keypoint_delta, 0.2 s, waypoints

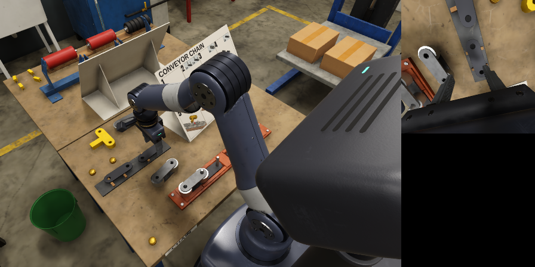R -168 773 592, 1 100 0, -67 1 74, 62. Base. Camera 858, 0 77 64, 100 0 0

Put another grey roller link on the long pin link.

R462505534498500502499498503 B500500500
